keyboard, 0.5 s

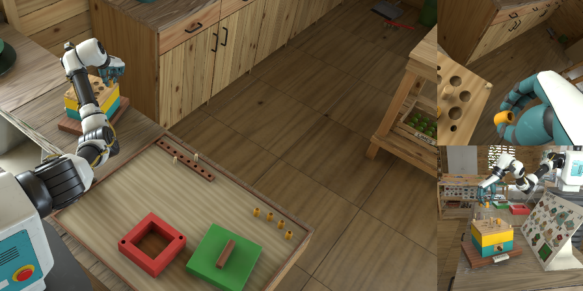R -294 1060 1300, 0 100 0, 38 0 93, 14, tips 16 32 125, 24 61 125, 6 60 126, -10 43 56, -22 42 51. Base. Camera 1288, 7 72 69, 100 -10 0

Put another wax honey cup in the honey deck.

> d3 r3 s5 x14 B 21 -4 3.6
